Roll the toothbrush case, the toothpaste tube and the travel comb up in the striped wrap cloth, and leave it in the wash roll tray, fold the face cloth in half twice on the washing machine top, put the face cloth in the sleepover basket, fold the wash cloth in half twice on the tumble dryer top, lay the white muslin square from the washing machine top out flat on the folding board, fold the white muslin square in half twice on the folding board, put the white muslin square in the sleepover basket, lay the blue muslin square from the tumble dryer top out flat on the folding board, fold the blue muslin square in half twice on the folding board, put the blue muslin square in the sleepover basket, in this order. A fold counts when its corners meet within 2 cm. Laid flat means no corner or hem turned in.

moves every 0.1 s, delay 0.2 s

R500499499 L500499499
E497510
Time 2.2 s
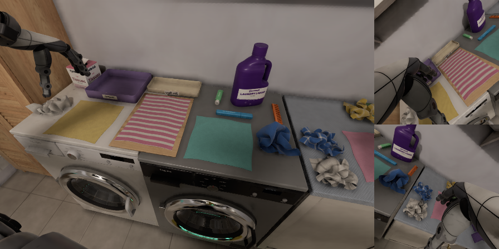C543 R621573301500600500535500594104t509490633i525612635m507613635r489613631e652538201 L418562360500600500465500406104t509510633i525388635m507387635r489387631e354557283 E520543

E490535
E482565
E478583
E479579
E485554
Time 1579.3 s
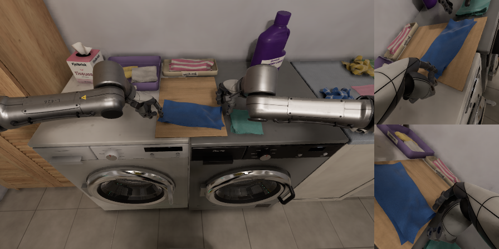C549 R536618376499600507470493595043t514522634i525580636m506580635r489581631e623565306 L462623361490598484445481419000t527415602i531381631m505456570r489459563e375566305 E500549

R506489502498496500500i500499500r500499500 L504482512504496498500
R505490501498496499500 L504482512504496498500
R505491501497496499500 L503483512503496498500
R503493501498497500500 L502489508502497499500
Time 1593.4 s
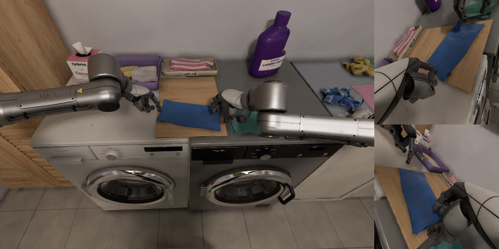C549 R532620367491599514445483582039t514523634i524577635m506578635r489580631e630569298 L461619365491599487444484419000t527415602i531382632m505456570r489459563e374564305 E500549

R510486511494500496500 L502485510504500498500
R510485512494500496500 L502485510504500497500
R509486511495500496500 L502486510503500497500
R506491506 L501491506
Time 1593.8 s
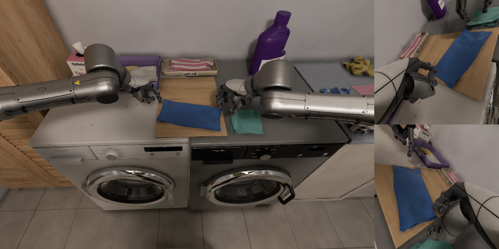C549 R537615372497600506444493583041t514522634i525579635m506580635r489580631e629558302 L461613370495600492443491418000t527415602i531382632m505456570r489459563e374563305 E500549

R502496501e497492504 L500496501501499500500
Re498496502
R500499499500500500500
R500499499
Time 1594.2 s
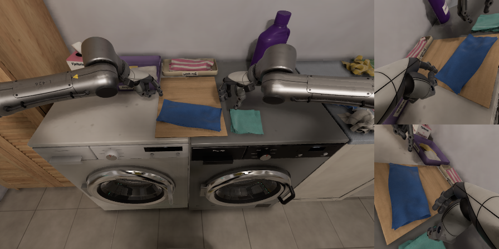C549 R540611375500600501444499583041t514522634i525579635m506580635r489580631e628551304 L462609373497600495444494418000t527415602i531382632m505456570r489459563e374562306 E500549

hold
hold
R500499499 Lt498507509i499501500m500501503r500500501
Lt493529526i497503502m500499525r500504515
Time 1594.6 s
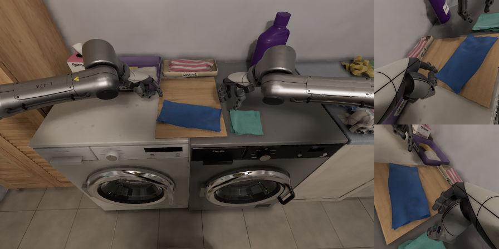C549 R540612375500600501444499583041t514522634i525579635m506580635r489580631e628552304 L462611373497600495444494417000t527415602i531382632m505456570r489459563e374563306 E500549

Lt487558533i495504503m500473555r499490548
Lt485581522i495505503m501438559r498451565
Lt489561508r500432549
Lt494538497m501464509r500440517
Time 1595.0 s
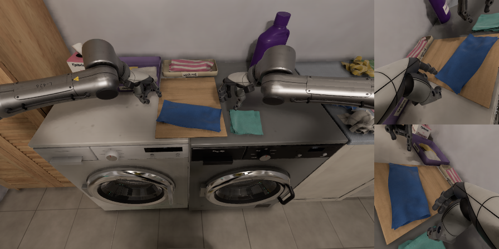C549 R540612375500600501444499583041t514522634i525579635m506580635r489580631e628552304 L462610373497600495444494417025t518456633i527384634m505446614r488459599e374563306 E500549

Lt498516496m501482500
Lt499508498r500488498
Lm500493500
R499499499500499500500i500501500 L502499500500502500500t501497501i500501501m500502500r500502500
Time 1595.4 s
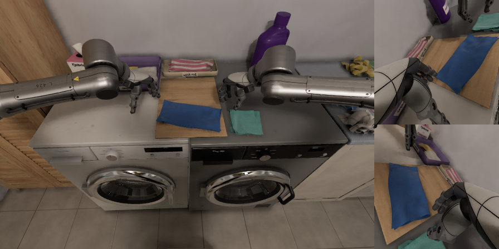C549 R540612375500600501444499583041t514522634i525579635m506580635r489580631e628552304 L462610373497600495444494417102t509508633i525388635m507391636r488390632e374563306 E500549

R494498497500495500500 L510498503501507499500i500504501m500504500r500504500
R488497494500490500500 L518497507501513499500t500494502i500502501m500501500r500505500
R485496493500488500500 L521496509501517499500t500499500i500501500m500501500r500501500
R485496493500488500500t500499500m500501500r500501500 L522496509501517498500t501497500i500504500m500503500r500503500
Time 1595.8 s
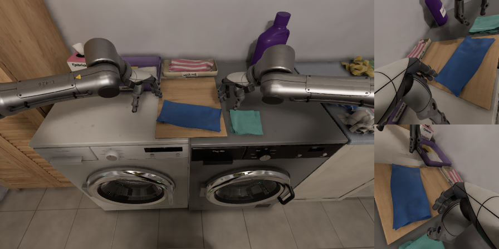C549 R538612374500600501440499580042t514522634i525580636m506580635r489580631e628552304 L465610375497600496438495421099t509506634i525391636m507391636r488391631e375563307 E500549

R485496493500487500500 L522496509501517498500t501494500i500507500m500507500r500505500
R485496493500487500500 L522497508502517498500t501493500i500509500m500510500r500507500
R486496494500487500500 L522497508502517499500i500510500m500511500r500508500
R485496494499488500500i500501500 L522497508501517499500t501497499i500510500m500511500r500509500
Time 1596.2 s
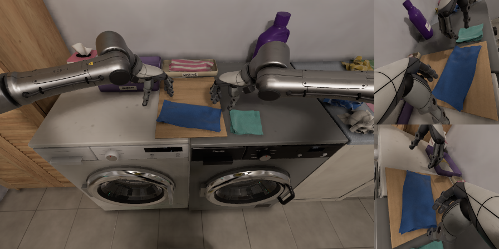C549 R532611372500600501426500567043t514521634i525580636m506580635r489581631e625550306 L474609379498600498420497440088t510500636i525397636m507396636r488396631e382561312 E500549

R484497494499488500500 L522497509501517498500t501494500i500510500m500510500r500510500
R483500494500488501500 L521500509501516498500t501491500i500508500m500505500r500510500
R480504495500488501500 L520505507501517499500t502491500i500503500m500505500r500505500
R477509496500488500500 L519510504500517500500t501492500i500504500m500505500r500505500
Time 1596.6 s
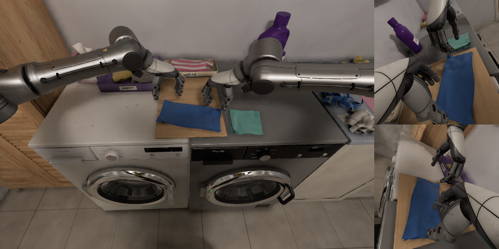C549 R525610369500600500415500552043t514521634i525581636m506580635r489581631e622548310 L484609383500600500408500462068t511494634i525410636m507410636r488408631e390561318 E500549

R476512497500488500500 L518513503500517500500t500501500m500502500
R476513498500488501500 L517513504501517499500t500495499i500507499m500503499r500505500
R476513498500488501500 L517513504501517499500t500499500i500502500m500503500r500502500
R476513497501489500500 L518512504500517500500t501496500i500503500m500505500r500504500
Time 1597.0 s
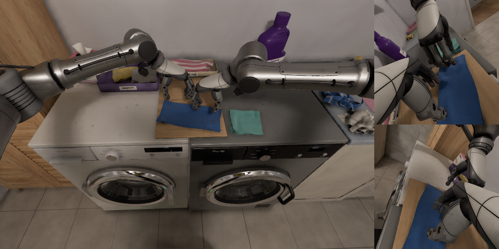C549 R516614368500600500407500536044t514521634i525581636m506580635r489581631e615550315 L492613385500600500401500486057t512488634i525415636m507414636r488414631e401563324 E500549

R478513497501490500500 L518512504500517500500t501495500
R480515497500492501500e480510511 L518513503500516500500
R484520497500495501500e483512508 L517521501501511500500t500498500i500502500e531508507
R489521499 L514526500t500495499i500504499m500502499
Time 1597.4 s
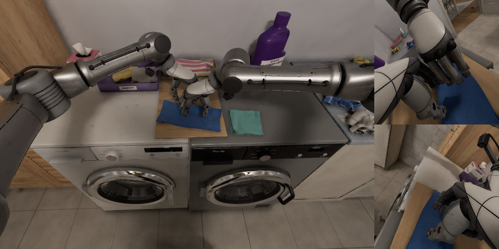C549 R506620368499600500402499521044t514521634i525581636m506580635r489581631e607554320 L500619387501600499401501512047t513482634i525419636m507419635r489418631e414566328 E500549

R495514499 L507518499t500499500i500500499m500501500
L502506498500500500500t500499500i500498500
R499499498
Lm500499500
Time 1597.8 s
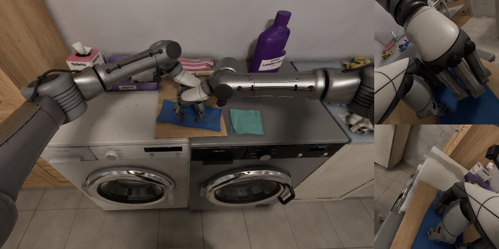C549 R502627367499600500402499518044t514521634i525581636m506581635r489581631e602558322 L505627388501600500402501519042t514479634i525421635m507420635r489418631e423569329 E500549

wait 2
L499499499
hold
L499498499
hold
L499499499
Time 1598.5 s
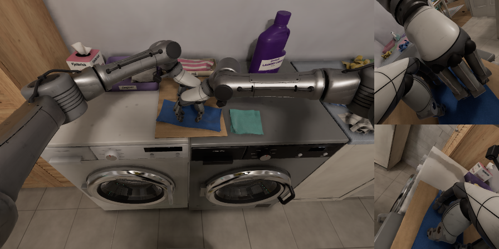C549 R502627367498600500402498518044t514521634i525581636m506581635r489581631e602558322 L505627388501600499402501519044t514479634i525419635m507419635r489418631e423569329 E500549

hold
R499501499 L499501499
R499504499 L499504499
R498506500 L499506499
R498506500 L499507499500500501500
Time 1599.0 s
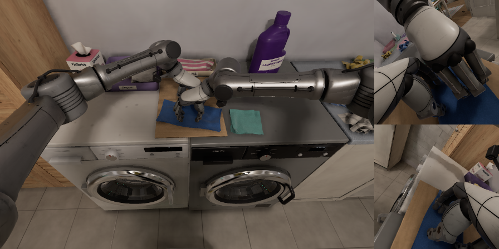C549 R502627368498600500402498518044t514521634i525581636m506581635r489581631e602558322 L504627388501600500402501519044t514479634i525419635m507419635r489418631e423569329 E500549

R498504499 L499505499
R499502499
hold
R500499499500500499500
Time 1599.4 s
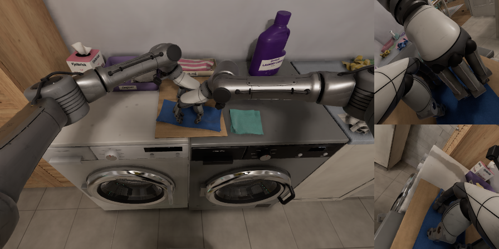C549 R501630368498600500402498518044t514521634i525581636m506581635r489581631e601560322 L504630388500600499402501519044t514479634i525419635m507419635r489418631e424571329 E500549

hold
hold
R499500499 L499500498
R499502498 L500502498
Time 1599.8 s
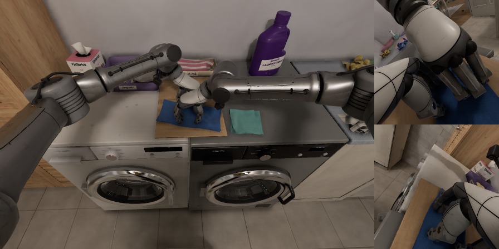C549 R501630368499600500402499518044t514521634i525581636m506581635r489581631e601560322 L504630388500600499402501519044t514479634i525419635m507419635r489418631e424571329 E500549

R500504498 L500504499
R500504499 L500504499
R500505499 L499504499
hold
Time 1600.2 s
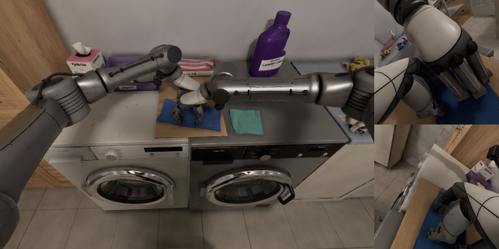C549 R501631368499600500402499518044t514521634i525581636m506580635r489581631e601560323 L504631388501600499402501519044t514479634i525419635m507419635r489418631e424571329 E500549

hold
R500504499
Ri501500500
R501503499 L499503499
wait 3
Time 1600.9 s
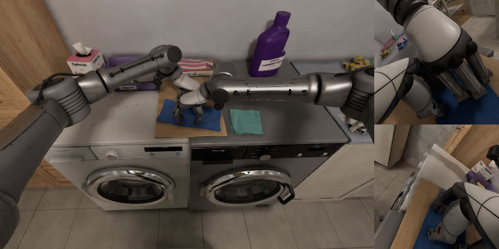C549 R501631369499600500402499518044t514521634i525581635m506580635r489581631e600560323 L504631389501600500402501519044t514479634i525419635m507419635r489418631e424571330 E500549

Lm500500501
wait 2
Ri499500500
Rm500501501 Lt500500501
hold
L499503499
R500504499
Rm500501500
hold
Lt500500499m500499500
hold
Ri501500500
R500503499500500499500
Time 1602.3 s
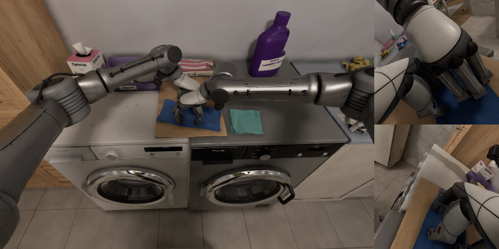C549 R501631369499600501402499518044t514521634i524581635m506581635r489581631e600560323 L504631389500600500402500519044t514479634i525419635m507419635r489418631e424571330 E500549

L499503499501499501500
hold
L499503499500500501500
Ri500500501
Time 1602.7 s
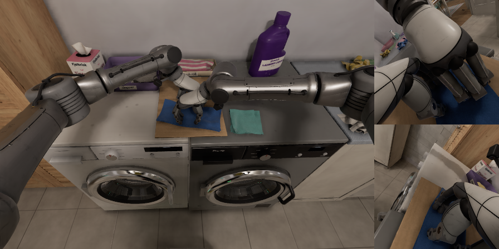C549 R501631369500600501402500518044t514521634i525580635m506580635r489581631e600560323 L504631389500600500402500518044t514479634i525419635m507419635r489418631e424571330 E500549

hold
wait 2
Ri500501500 Lm499499501
Rt500500499m500499500 Lt500500501
Lm500498501
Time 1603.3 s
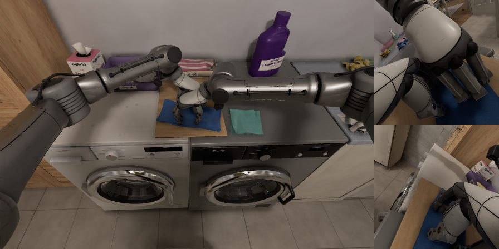C549 R501631369499600501402499518044t514521634i525580636m506581635r489581631e600560323 L504631388500600500402500518044t514479634i525419635m506420635r489418631e424571330 E500549

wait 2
Rt500500501
R501504499500500500500i499502500 L499503499500500500500i500500501
R501504498500500501500m500501500
Lt500500499
Ri500501500
R500503499 Li500500499m500499500
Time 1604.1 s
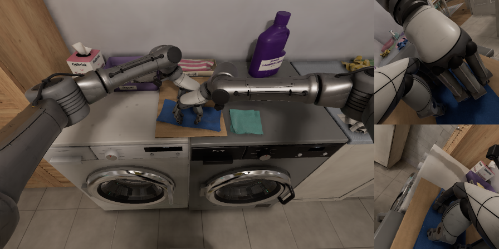C549 R501631369499600501402498518044t514521634i524581635m506580635r489581631e601561323 L504631389500600500402500518044t514479635i525419636m506419636r489418631e424571330 E500549

hold
Ri501500500
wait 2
Rr500498500 Lt500498500i500502500m500502500r500502500
R501504499500500501500t500507499i500496500m500498500r500495500 L499503499500500500500t500494500i500503500r500505500
Rt501514498i499493499m500496499 Lt501486498i499507499m500504499r500505500
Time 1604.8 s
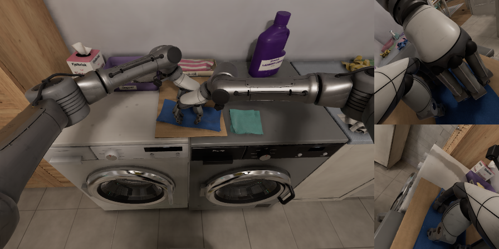C549 R501631368499600501402499518044t514521634i525581635m506581635r489581631e601561323 L504631388501600500402501518044t514479634i525419635m506419635r489418631e424572330 E500549

R500503498500500501500t502521496i499489498m500494499 Lt501480496i499511498m500506499r500504500
Rt501518496i499490498m500494499r500497500 L499503499500500499500t501482496i499510498m500506499r500504500
R500503498500500501500t500513496i499492498m500494499r500496500 Lt500488497i500508499m500505499r500504500
R500503498500500501500t500508498i500493499m500495499r500495500 Lt499493498i500507499m500505499r500505500
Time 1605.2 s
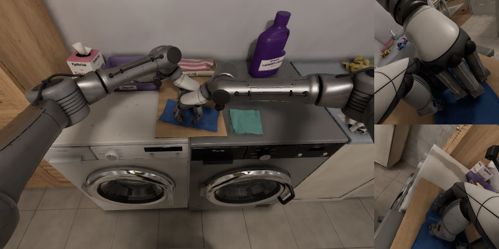C549 R501631368498600501402498518023t516535632i524573634m506576634r489576631e601561323 L504631388501600500402501518022t516464632i524427634m506424634r489424631e424572329 E500549

Rt499504500i500495500m500496500r500496500 L499502499500500500500t499495499i500506499m500504500r500504500
Rt498501500i500497500r500496500 L499503499t499498500r500504500
R501503499500500500500t498498501i500499500r500496500 Lt498500501i500503500m500502501r500503500
Rt498496502i500500501m500499501r500496500 Lt498504502i500500501r500503500
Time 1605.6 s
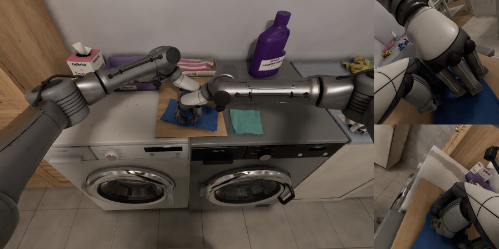C549 R501631368497600501402496518007t518545630i524566633m506570634r489570631e602562322 L504631388502600500402502518008t518456630i524433633m506430633r489430631e423572329 E500549

Rt498494502i500501501m500500501 Lt498506502i500499501m500500501
Rt498493502i501502501 Lt498506502i500499501r500503500
Rt498494502r500498500 Lt498506502i500498501
Rt498494502 Lm500499501
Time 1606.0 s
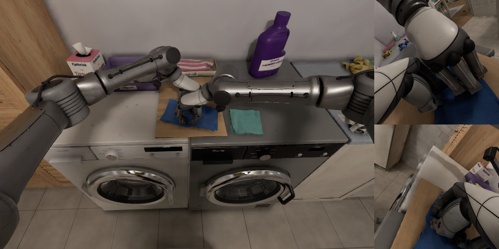C549 R501631368496600501402496518010t517541631i524566634m506569634r489566631e602562322 L504631388503600500402503518011t517460632i524434634m506432634r489433631e423572329 E500549

Ri500502501 Lt499506502
Rt498493502m500501501
Ri500503501r499500500 Lt499506502i501498501
R502504499t498491502i500505501m500503501r500504500
R504504498t498490502i500505501m500504501r500507500
R505504498t498487502i501508501m500507501r500510500 Lm500500501r500501500
R504505498t498489502i501505501m500503500r500505500
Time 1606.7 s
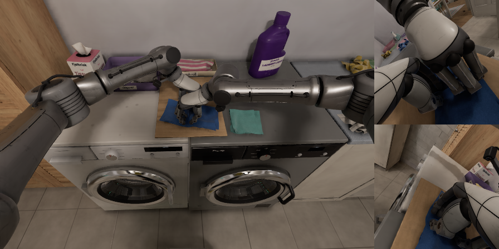C549 R501631369496600501402496518014t517539632i524568634m506569635r488566631e602562322 L504631389502600500402502518013t517461633i525433634m506431634r489435631e423572329 E500549

R504505498t497485502i501508501m500506500r500505500
R504505498t497483502i500508500m500506500r500504500
Rt497482502i500508500
R502505499t497483502i500506500m500501500
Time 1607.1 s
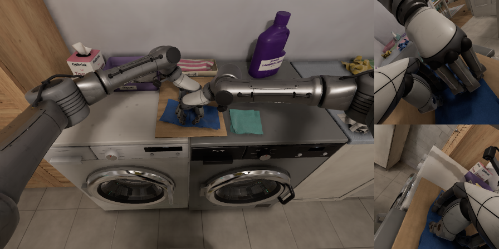C549 R503631368496600502402496518024t516534633i525573635m506575635r489575631e603562322 L504631389502600500402502518013t517462633i525433634m506432635r489436631e423572329 E500549

Rt497485501i500501500m500499500
Rt498492501i500501500m500501500r500499500
Rt500504500i500497500m500499500r500497500
Rt501511499i500495500m500498500
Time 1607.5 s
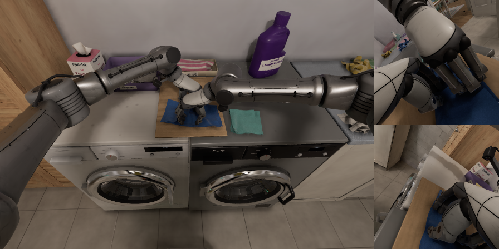C548 R503631368497600501402497518040t514524634i525581635m506579635r489578631e603561322 L504631389502600500402502518014t517462633i525433635m506432635r489436631e423572330 E500549

Rt501517497i499491499m500496499
Rt501516497
Rt500509498m500496499r500498500
Rt499500501i500498500r500497500
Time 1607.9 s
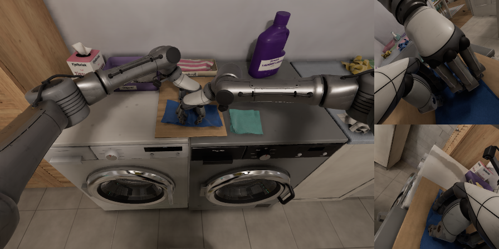C548 R503631368497600501402497518029t516531633i525576635m506577635r489575631e603561322 L504631389502600500402502518014t517462633i525433635m506432635r489436631e423572330 E500549

Rt498496502i500500501m500499501r500496500
Rt498496502
Rt499495502m500499501r500498500
Rr500498500
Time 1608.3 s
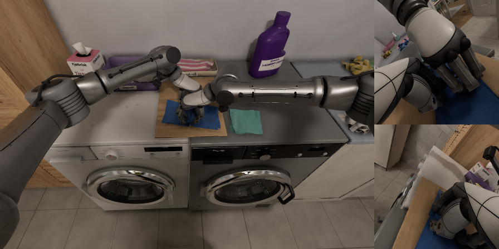C549 R503631368496600501402496518019t517539632i524573635m506574634r489572631e603562321 L504631389502600500402502518014t517462633i525432635m506432635r489436631e423572329 E500549

Rm500498500r500498500
R501504499499500498500t499495501i501501500
R500504499499500496500r500499500 L498503500
R500504499499500495500t499495501
Rt499496501
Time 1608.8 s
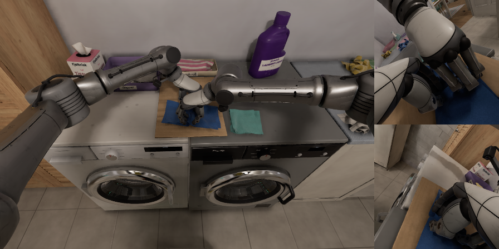C549 R503631368497600501402497518021t516537633i524573635m506574635r489569631e603561322 L504631389502600500402502518014t517462633i525432635m506432635r489436631e423572329 E500549

Rm500500501
R501503499 L499502499
Lr500501500
hold
hold
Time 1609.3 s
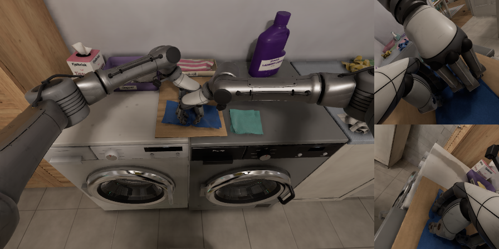C549 R503631368500600501402500518025t516533634i525574635m506573635r489569631e602560322 L504631389502600500402502518015t516463633i525432635m506432635r489436631e423572329 E500549

Rt500498500i500501500r500501500 Lt499505501r500499500
Rt499494500i500503500m500503500r500505500 Lt499507501i500497501m500497500r500494500
R500503498r500507500 Lt499507501r500492500
Rt498491501i500506501m500506501r500510500 L499502499500500501500t498510501i500493501m500493501r500490500
R499503499t499494501i500504501m500504501r500505500 Lt499507501i500496500m500497500r500495500
R499503499499500499500t499491500i500508501m500507500r500505500 L499503499500500501500t498510501i500492500m500495500r500494500
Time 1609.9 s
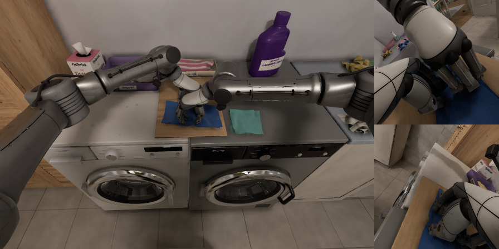C549 R503631368501600501402500518030t515529634i525574635m506574635r489573631e602560322 L504631388502600500402502518019t516466633i525431635m506430635r489432631e423572329 E500549

Rt499495500i500505501m500505501r500501500 Lt499506500i500496500m500499500r500498500
R499503499500500498500t499492500i500509501m500508501r500505500 Lt498510500i500493500m500495500r500496500
Rt499493500i501513501m500510501r500506500 L499502499t498514500i500490500m500491500r500494500
Rt499496500i501513500m500510500 Lt498515500i500488500m500489500r500493500
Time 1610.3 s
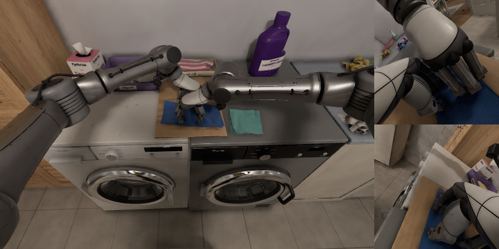C549 R503631368501600500402501518042t514521634i524577635m506580635r489580631e601560323 L504631389501600500402501518030t515472634i525425635m506425635r489424631e423572329 E500549

Rt500499500i501511500m500508500 Lt498512500i500490500m500491500
Rt500501500 Lt499509500i500493500m500494500
L499502499t499502501i500496501r500501500
Rt500505499i500499500m500501500r500498500 Lt501492500i500503500m500502500r500504500
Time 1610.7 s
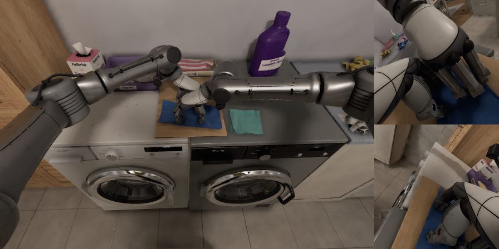C549 R503631368502600501402502518057t513515634i525588635m506588635r489586631e601560323 L504631388501600500402501518051t513483633i525415635m506416635r489417631e423572329 E500549

Rt501509499i500495500m500498500 Lt501484499i500508500m500505500
Rt501513499i499492500m500496500r500498500 Lt502478497i499512499m500507500r500502500
Rt500511499i499492500m500496500 Lt501482497
Rt499492501i500498501m500498501r500502500 Lt500493499m500505500r500503500
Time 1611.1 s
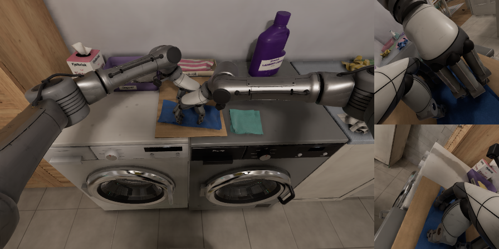C549 R503631368501600501402501518053t514520633i525588635m506589635r489585631e601560323 L504631389501600500402501518046t514479634i525416635m506416635r489420632e423572329 E500549

L499502499500500501500t499501501i500503500m500504500r500506500
Ri501501500 Lt498503501r500506500
Lt499504501r500504500
Li501501501m500501501r500503500
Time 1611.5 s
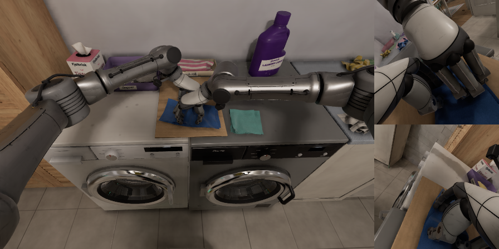C549 R503631368501600501402501518049t514520634i524585636m506586635r489585631e601560323 L504631388501600500402501518024t516464632i524424634m506423634r489423632e424572329 E500549

Lt499503501
Lt499503501
Lm500501500r500501500
Lr500501500
hold
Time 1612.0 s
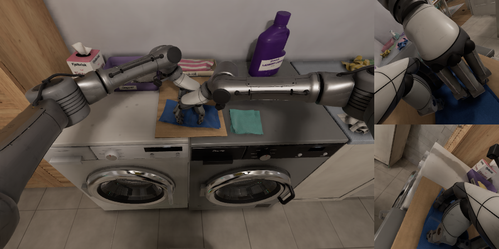C549 R503631368501600501402501518053t513516634i525585635m506586635r489586631e601560323 L504631388501600500402501518028t515469633i525425635m506424635r489429631e424572329 E500549

R501502498 L498500499r500501500
R501499498 L498498499t500502500
R501496499i500501501 L499495499
R500493499 L500492499
L500493498t499503500r500497500
